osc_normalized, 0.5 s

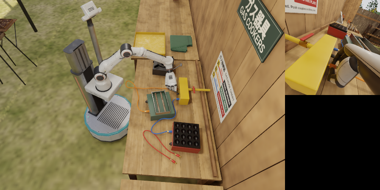R 737 271 846, 32 4 -95, 38 -92 9, 2, tips 23 49 154, 26 81 156, 9 64 89, -15 61 79, -31 59 73. Base. Camera 993 -831 2212, -30 52 -80, 88 48 -2

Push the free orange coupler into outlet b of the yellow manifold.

[0.013, 0.025, -0.004, 0.000, 0.000, 0.000, 1.00, 0.000, 0.000, 0.000, 0.000, 0.000, 0.000, 0.000, 0.000, 0.000, 0.000, 0.000, 0.000, 0.000, 0.000, 0.000, 0.000, 0.000, 0.000]
